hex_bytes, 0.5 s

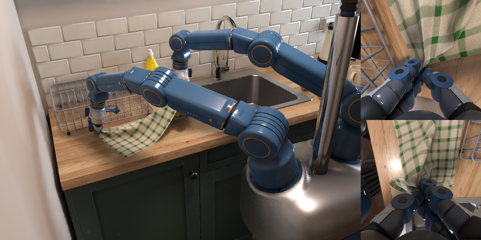R -32 539 1203, -9 99 7, -39 -10 92, 0, tips 0 -2 114, 19 5 118, -19 0 115. L -373 652 1153, -25 95 16, 33 24 -91, 0, tips 0 7 117, 17 -9 120, -18 -5 118. Camera 1604, -2 48 88, 100 5 0

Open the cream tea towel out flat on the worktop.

800800800800800800FFF8008008007FB7F37F3800800800800800800800800800FFF800800800800800800800800800
